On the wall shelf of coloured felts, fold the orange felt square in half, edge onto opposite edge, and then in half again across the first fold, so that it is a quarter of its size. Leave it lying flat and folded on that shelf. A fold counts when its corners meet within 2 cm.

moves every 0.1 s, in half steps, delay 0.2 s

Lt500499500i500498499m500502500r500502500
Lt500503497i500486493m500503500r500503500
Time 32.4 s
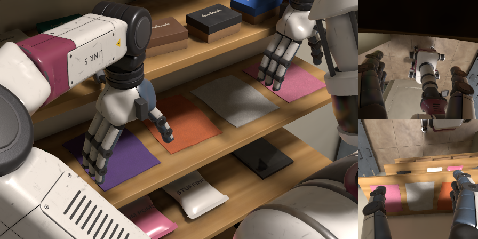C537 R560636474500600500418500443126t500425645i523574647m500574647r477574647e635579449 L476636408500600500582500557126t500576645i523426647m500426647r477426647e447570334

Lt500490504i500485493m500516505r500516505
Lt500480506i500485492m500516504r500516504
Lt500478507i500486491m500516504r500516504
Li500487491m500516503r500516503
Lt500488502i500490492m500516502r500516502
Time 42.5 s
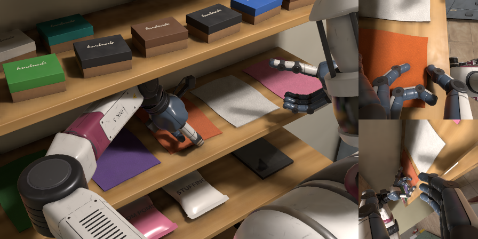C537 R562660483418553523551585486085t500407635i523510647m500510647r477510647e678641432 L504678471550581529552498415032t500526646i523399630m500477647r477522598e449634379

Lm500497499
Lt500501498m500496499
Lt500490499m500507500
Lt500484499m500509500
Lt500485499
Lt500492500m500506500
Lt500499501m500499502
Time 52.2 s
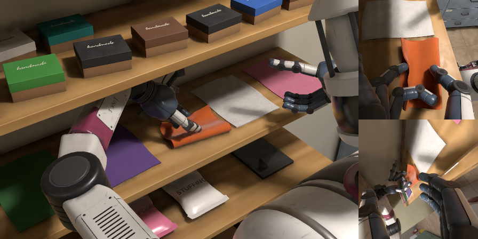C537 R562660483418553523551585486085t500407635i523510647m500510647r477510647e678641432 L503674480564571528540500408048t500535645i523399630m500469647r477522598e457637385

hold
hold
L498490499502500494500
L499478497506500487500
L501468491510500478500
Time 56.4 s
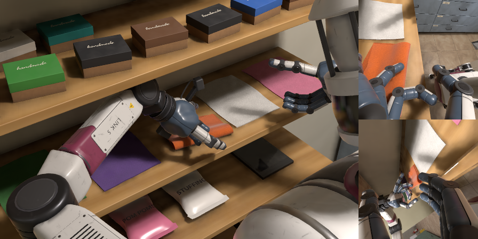C537 R562660483418553523551585486085t500407635i523510647m500510647r477510647e678641432 L514670462570565529543494410056t500537645i523399630m500464647r477522598e441641369

R494500498500498500500 L464472454516468487500
R459506489501486498500 L459480450512466489500
R422512479499474497500 L452488446506464494500
R403514476499468494500 L446492444501464498500
R403514476501466496500 L445494442500464500500
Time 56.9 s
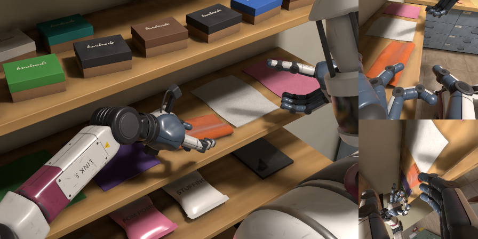C537 R556661482417554517553584490085t500407635i523510647m500510647r477510647e674630439 L504663450563551558568500427056t500537645i523399630m500464647r477522598e427640345

R403514476501466496500 L446496440498462499500
R400514476499466497500 L448496441498462499500
R397518484499468497500 L447496443498462499500e491506420
R400522491500470500500 L448496445499464502500
R418520496500476500500 L455496455499470502500
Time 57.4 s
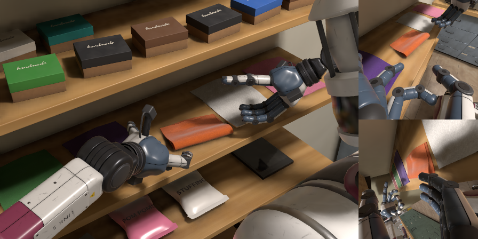C537 R530665475419557491557582506085t500407635i523510647m500510647r477510647e648611458 L489661435540551576589500454056t500537645i523399630m500464647r477522598e422636322

R441516501499484502500 L468496469499478502500
R469508503501492503500 L485500483498488499500
hold
L500500500
L500500500499500502500
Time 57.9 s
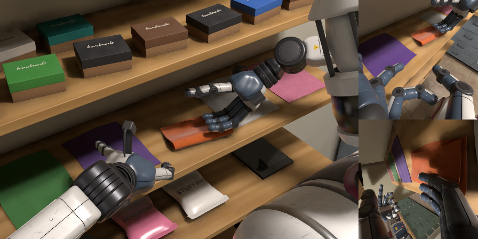C537 R514669474421557478555582515085t500407635i523510647m500510647r477510647e634614465 L480661426523551583596499473056t500537645i523399630m500464647r477522598e422636312

hold
hold
hold
Re504516501
Re508536503
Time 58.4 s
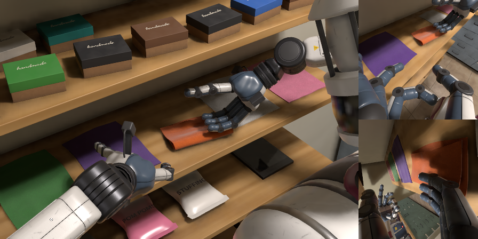C537 R514668474421557479555582515085t500407635i523510647m500510647r477510647e634614465 L480661426523552582596500473056t500537645i523399630m500464647r477522598e422636312

Re513546502
Re508548503
Re506548502
R498500499e504548501
Re503548499
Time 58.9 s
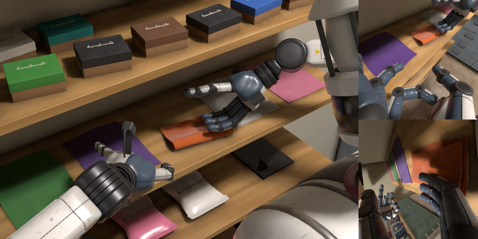C537 R514669474421557479555582515085t500407635i523510647m500510647r477510647e636625465 L480661426523552582596500473056t500537645i523399630m500464647r477522598e422636312

R500500500e504550498
Re502552497
Re499540497
R500500500
hold
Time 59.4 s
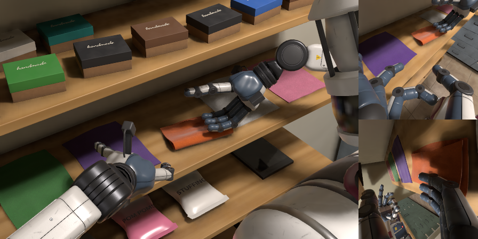C537 R514668474421557479555582515085t500407635i523510647m500510647r477510647e637637465 L480661426523552582596500473056t500537645i523399630m500464647r477522598e422636312

hold
Lt500502500i500501501m500502500r500500504
Lt500519499i500511508m500509501r500496509
Lt500508502i500514510m500507502r500495510
Lt500513500i500514509m500507501r500494510
Lt500511500i500515508m500509501r500493510
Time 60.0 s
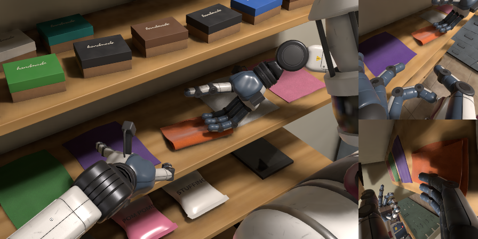C537 R514668474421557479555582515085t500407635i523510647m500510647r477510647e637637465 L480661426523552582596500473060t500547646i523407636m500469648r477519604e422636312

Lt500512500i500515508m500510500r500493510
Lt500511500i500515507m500510500r500493510
Lt500509500i500516506m500511499r500494508
Lt500509499i500516505m500511498r500496506
Lt500509499i500516505r500497506
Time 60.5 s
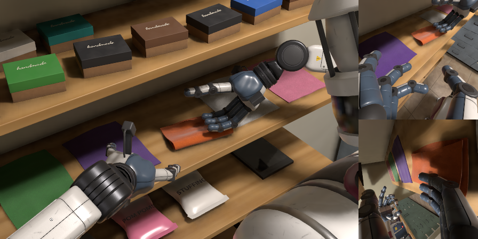C537 R514668474421557479555582515085t500407635i523510647m500510647r477510647e637637465 L480661426523552582596500473061t500560646i523428647m500482648r477510619e422636312

Lt500509499i500516504r500498505
Lt500508499i500516503r500498505
Lt500508498i500516502r500498505
R500502500 L500500500499500497500t500508498i500516501m500501500r500498505
R498516499498500499500 L493500496493498488500t500508497i500516500r500498504
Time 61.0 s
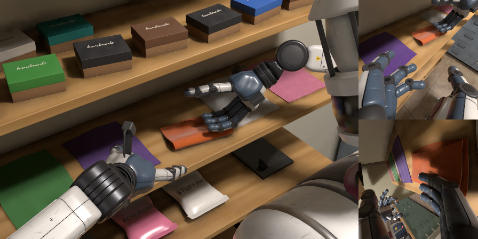C537 R514668474421557479555582515085t500407635i523510647m500510647r477510647e637637465 L480661426523552582596500473065t500572645i523451652m500490647r477507626e422636312

R497532501 L487500491487496479500t500508497i500516499r500497504
R497550501 L483498489483496474500t500507497i500516498r500497504
R500556500 L483498489483496474500t500506498i500516498r500497505
R501538498 L483498489482496473500t500506498i500516497
R501520498 L483500489482496473500t500506497i500515496r500497504
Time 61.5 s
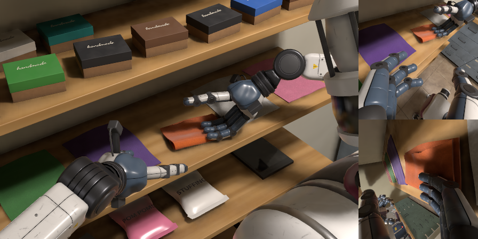C537 R514676474421557479555582515082t500407635i523506645m500506645r477508646e636640465 L477661424530556577595480477074t500582641i523474651m500490647r477503633e422633309

R498488499 L481500492482496473500t500508496r500497504
R495458497 L482500491483496474500t500508495i500507497r500497504
R478456490 L483498489483496474500r500497504
R458474479 L485498487483496474500t500503498r500497504
R448492477 L483500489482496473500r500497504
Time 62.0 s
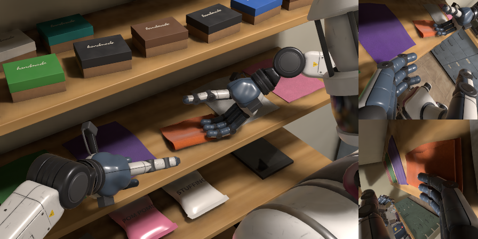C537 R512671474421558479556582515085t500407634i523509646m500509646r477509646e635638466 L473660420541559570588455486084t500592636i523489647m500490647r477498639e422632305

R447496479e456504511 L483500489482496473500r500496504e502510494
R450498478 L486498488483496474500t500499500r500496503
R448502477 L485500487483498474500r500496503
R448506477 L483500489483498474500t500500499r500496503
R451510479 L483500489482496473500t500502499
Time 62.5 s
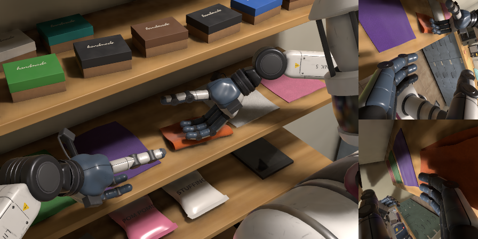C537 R498670467421558478556582515085t500407634i523509646m500509646r477509646e623638469 L469660417553558562575434498084t500592636i523490647m500490647r477493644e423634303

R470536487 L485500487482496473500t500501499
R491560496 L485500487483496474500t500500501
R502548501 L485500490483496474500t500499500
R503522499 L485502490482496473500t500501500
R498490499 L482504491482496473500t500501500
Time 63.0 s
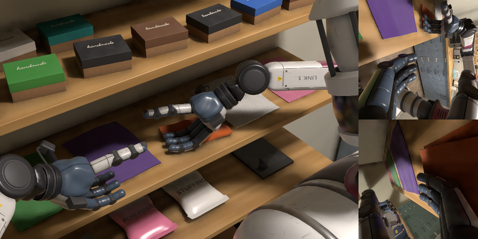C537 R492677465421557479555582515079t500407634i523503644m500503644r477504645e617640469 L466660413565552555556418512085t500593635i523490647m500490647r477490647e423635302

R502460501 L482502491483496474500
R519460518 L487498491487496479500t500499500
R538478533 L491498492490498486500t500499501
R546496543 Lt500499500
R541506542 Lt500501500
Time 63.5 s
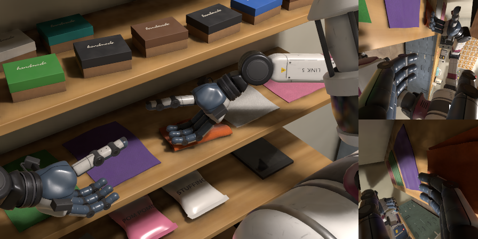C537 R496671468421558479556582515085t500407634i523509646m500509646r477509646e620638469 L462660410573545551538411525085t500593635i523490647m500490647r477490647e423636301

R527534525 Lt500501500
R510558507 L500500500500500500500
R502548501 Lt500499500
R500524500 Lt500499501
R497510501 Lt500499500
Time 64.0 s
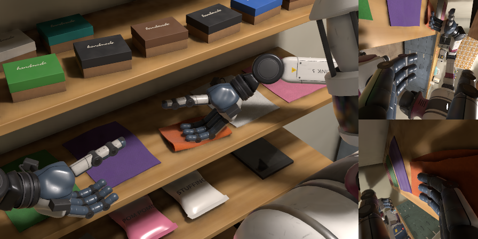C537 R502677474421557479555582515080t500407634i523504645m500504645r477504644e625641468 L462660410573545551538411525085t500593635i523490647m500490647r477490647e423636302

R497498501 Lt500501500
R498496499
hold
R500502500
hold
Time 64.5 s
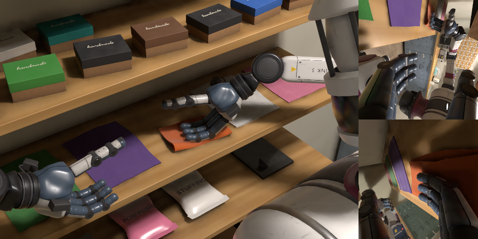C537 R502676474421558479556582515083t500407634i523507646m500507646r477507646e625640468 L462660411573545551538411525085t500593635i523490647m500490647r477490647e423636302

R500504500500502500500
R497504498500514500500
R493504496500528500500e513486499
R493504493500536500500e512480501
R495504489500536500500e506478502
R495504489500536500500e502488501
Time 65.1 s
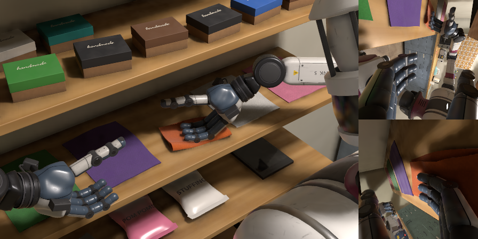C537 R501676474419558489557582507083t500407634i523507646m500507646r477507646e627637468 L462660411573545551538411525085t500593635i523490647m500490647r477490647e423636302

R495504489500536500500
R495504489499536502500
R494504491499536502500
R493504493499538502500
R493504493500538500500
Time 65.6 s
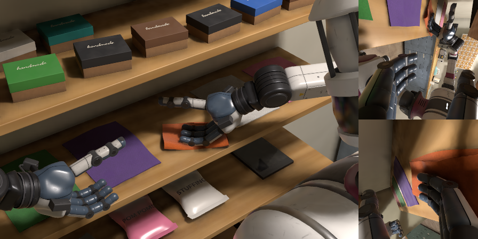C537 R500676472420558516557582489083t500407634i523507646m500507646r477507646e625638468 L462660411573545551538411525085t500593635i523490647m500490647r477490647e423636302

R496504492502538501500
R496504492501538503500
R497504491499536502500
R497504491500536500500
R497504491500538500500
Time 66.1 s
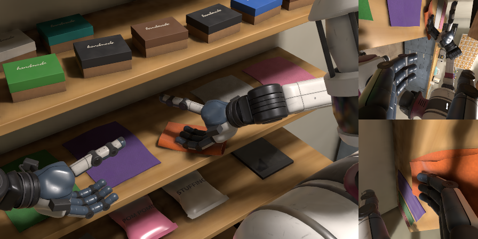C537 R499676471429558541550582471083t500407634i523507646m500507646r477507646e616644469 L462660411573545551538411525085t500593635i523490647m500490647r477490647e423636302

R497504491500538500500e437524496
R497504491502538501500
R498504489502538501500
R498504489500538500500
R499504490500536500500 L501502503
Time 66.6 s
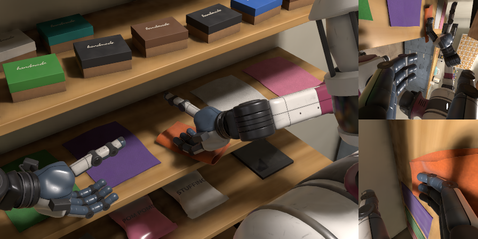C537 R499676470446557561538582457083t500407634i523507646m500507646r477507646e601648468 L462660411573545551538411525085t500593635i523490647m500490647r477490647e423636302

R498504492500530500500 L515504513
R500500493502522501500 L529508525497500501500
R499482494502512501500 L535508531496500502500
R502462494 L535508533497500505500
R516454477498500499500 L536508532
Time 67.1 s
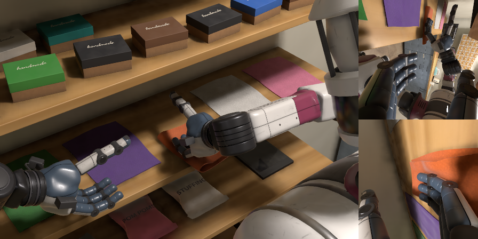C537 R500676468463557573526582449083t500407634i523508646m500508646r477508646e589649466 L466661414573546550538411527085t500593635i523490647m500490647r477490647e422637306

R533462457495494497500 L538508530498498503500
R545480444492490494500e515472510 L536510529498498503500
R551492438489488495500e519458511 L535510531498500503500
R552496436490488493500e519448511 L534508532498500503500
R551498438490488493500e516444508 L535508531498500503500
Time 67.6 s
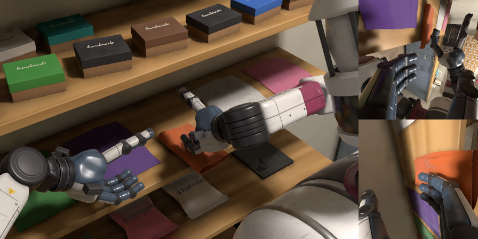C537 R507667458461561569530579447085t500407634i523509646m500509646r477509646e591642468 L475664422571550549541413529085t500593635i523490647m500490647r477490647e422637316

R542500449490490493500e513448506 L529508525498500503500
R529502464492494494500e507458504 L519506518
R515500481e503474502 L509502508
R506500492 L503502502
R501500498
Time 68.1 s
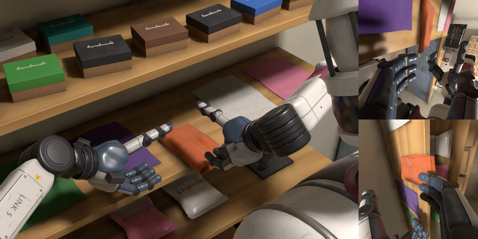C537 R518667445458568561538574444085t500407634i523509646m500509646r477509646e594631470 L482665429570552548543415530085t500593635i523490647m500490647r477490647e422637324

hold
hold
hold
L511502534498498503500
L521506569497496505500
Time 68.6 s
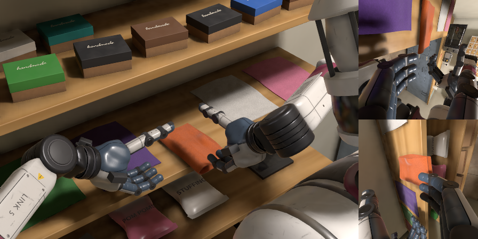C537 R518667445459568561538573444085t500407634i523509646m500509646r477509646e594631470 L483665429570552548543415530085t500593635i523490647m500490647r477490647e422636324

L527510586
R500504500500498500500 L526510583498496503500
R502520497498494499500e513494502 L525508582498496506500
R504540498496490499500e522492503 L526506583498496506500
R503554499e518508502 L531510583497496508500
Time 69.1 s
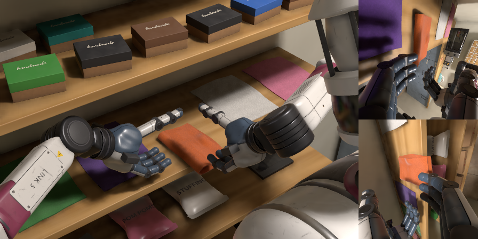C537 R518668444458568560539573444085t500407634i523509646m500509646r477509646e595630470 L488667447568556548545417533085t500593635i523490647m500490647r477490647e427635345

R500560500498498499500e504528501 L533512580494496508500
R499560502 L534516576492498512500
R496556507 L532526567491498513500
R483536525 L521532543495498511500
R472510539 L509536516497498508500
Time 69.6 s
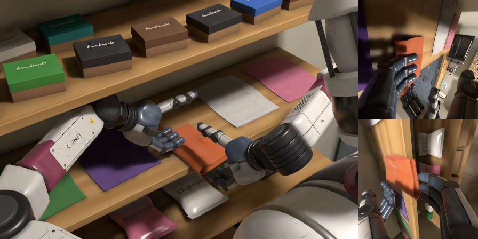C537 R518682444457569558542572444085t500407634i523509646m500509646r477509646e596636470 L496671468562563546550423538085t500593635i523490647m500490647r477490647e438633367

R475478534 L500526500
R485454522502498501500 L500510500499500502500
R491444518504498505500 L500508500
R489442517507500507500
R483446522510500507500
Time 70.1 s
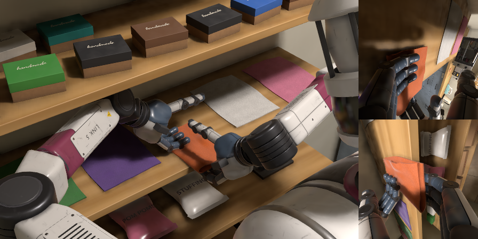C537 R513679452456569558542573445085t500407634i523509646m500509646r477509646e599631470 L498676471559567545554426540084t500593635i523493645m500492646r477491646e440633369

R478452529512500508500
R474462538511500509500
R470470545510500507500
R466484547507500504500
R465496549505500503500
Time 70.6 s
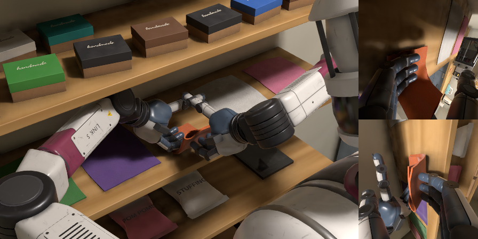C537 R508667459452560563536580452085t500407634i523510646m500509646r477510646e599626470 L498676471559567545554426540083t500593635i523494645m500492646r477492646e440633369

R472504541e502512501
R480506530
R490504515
R497502505
hold
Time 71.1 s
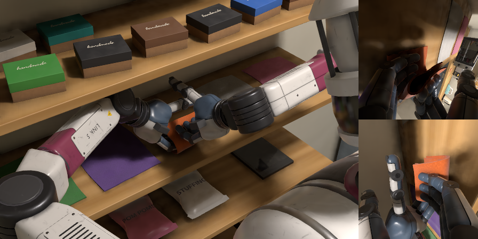C537 R500666470451558565535582454085t500407634i523510646m500509646r477509646e598627470 L498676471559567545554426540083t500593635i523494645m500492646r477492646e440633369

hold
R497500505 L500508500
R494502508499502502500
L499498502
R499500502500500500500 L497486505
L492480512
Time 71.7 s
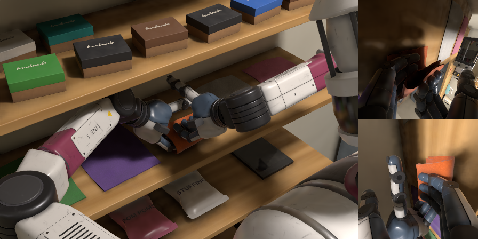C537 R500666471451558565534582454085t500407634i523510646m500509646r477509646e598627470 L498676471559567545554426540083t500593635i523494645m500492646r477492646e440633369

R500500500 L487480513
L477486502
L466494487
R500500500 L452498470
R499500502 L445498456
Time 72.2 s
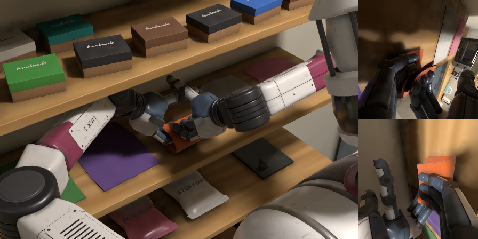C537 R500666471451558565534582454085t500407634i523510646m500509646r477509646e598627470 L494672473559567545554426540085t500593635i523491646m500491646r477490647e439632369

R496506507 L449496439503504495500
R492512512 L458496423505508489500
R489514512 L469496414506508487500
R489514512 L478492411508504488500
R492516512 L486490409507502490500
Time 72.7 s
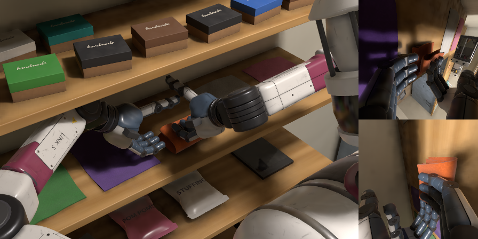C537 R499668472451558565534582454085t500407634i523510646m500509646r477509646e598628470 L481671457563563545551422537085t500593635i523491646m500491647r477490647e429635351

R493516510 L489488408504502491500
R496512507 L490490407503502492500
L493490411503502492500
L494490426503502492500
L497492447503502495500
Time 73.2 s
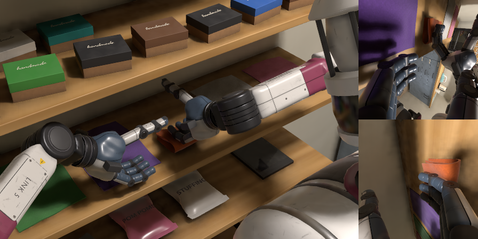C537 R497671475451558565534582454085t500407634i523510646m500509646r477509646e597630470 L478668433568556548546417532085t500593635i523491646m500491647r477490647e422637325

L499496473
L498500492
hold
hold
R499508502
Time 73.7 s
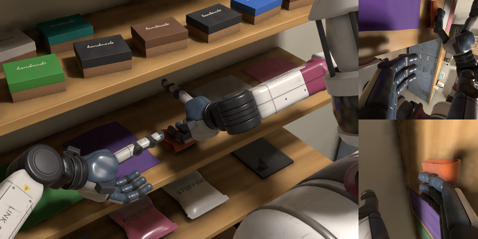C537 R497671475451558565534582454085t500407634i523510646m500509646r477509646e597630470 L477667424570553548544415530085t500593635i523491646m500491647r477490647e422637317

R498516503
R497524505
R498526503
R499530502
R499534502
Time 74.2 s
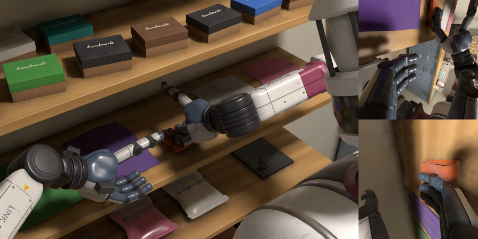C537 R496674476451557565534582454085t500407634i523509646m500509646r477509646e597632470 L477667424570553548544415530085t500593635i523491646m500491647r477490647e422637318

R498532503
R497530505
hold
R496520507
R497490505
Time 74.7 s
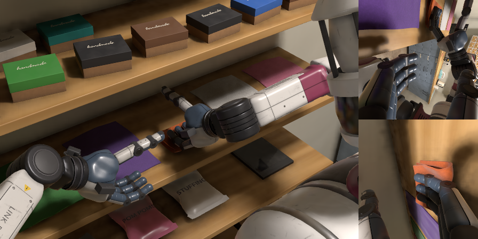C537 R497676475451558565535581453078t500407634i523501643m500502644r477503644e597632470 L477667423570553548544415530085t500593635i523491646m500491647r477490647e422637318

R501460506503500502500 L498500503
R513444506
R531450504
R546486507
R549522514
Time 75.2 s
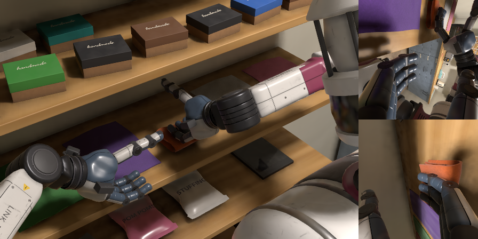C537 R498668476451558565535582454085t500407634i523509646m500509646r477509646e600627470 L477667424570553548544415530085t500593635i523491646m500491647r477490647e422637318

R532562510
R513580502
R502560497e498540499
R503538499
Ri500503501 L497504505498500499500
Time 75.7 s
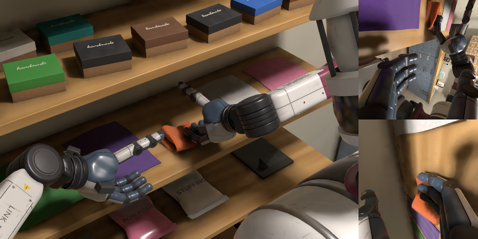C537 R506676477450556566534583455075t500407634i523508646m500499643r477503644e608633471 L477666423570553548544415530085t500593635i523491646m500491647r477490647e422637318

R497522505i500509503m500514506
R497488505i500513505m500514506
R493454503i500515505
R474442485i500508502m500511504
R454452464i500497499
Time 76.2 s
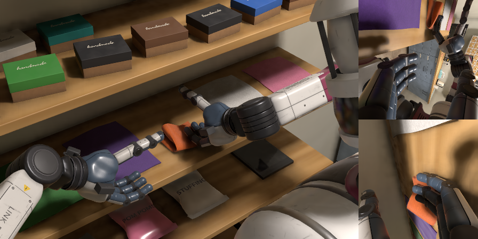C537 R506675477451558565535581453078t500407634i523512648m500502644r477504645e607631471 L477667424570553548543415530085t500593635i523491646m500491647r477490647e422637318

R440486457i500493498
R440522464i500493498
R462558477
R487576491
R499556497 L503500499
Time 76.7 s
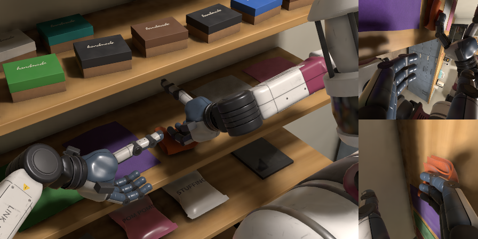C537 R494671469451557566534582454085t500407634i523511647m500509647r477509646e591630469 L477667424570553548543415530085t500593635i523491646m500491647r477490647e422637318

R502538501
hold
R498522506
R498492506
R501458506
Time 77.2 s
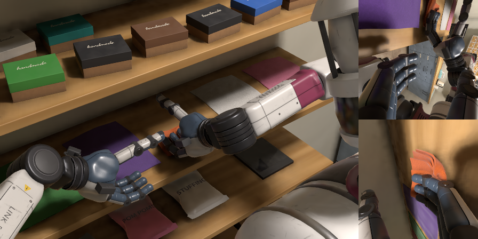C537 R494677468451557565534582454075t500407634i523497642m500500643r477500643e591632469 L478667423570553548543415530085t500593635i523491646m500491647r477490647e422637318

R513434506505500503500
R527428503508500506500e533472505
R536448500507500507500
R538472501 L499502502
R524488500503500502500
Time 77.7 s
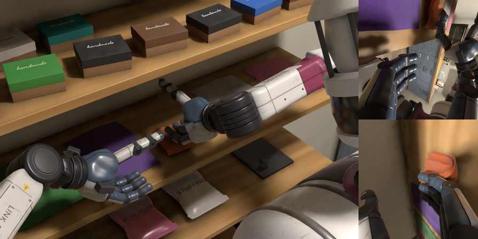C537 R497664469450555567533584456085t500407634i523509647m500509646r477509646e596626470 L477666424570553548543415530085t500593635i523491646m500491647r477490647e422637318

hold
hold
R499502502
hold
hold
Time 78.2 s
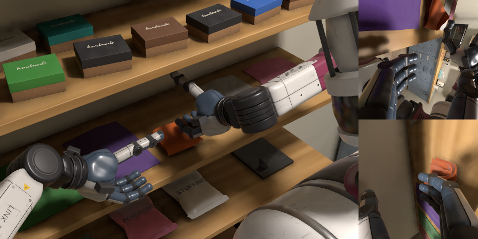C537 R501661469449553568532585458085t500407634i523509647m500509646r477509646e599625470 L477667424570553548543415530085t500593635i523491646m500491647r477490647e422637318

R508484491498502499500
R517470482497502498500
R526478469495500497500
R532498459496500495500
R534508453496500495500
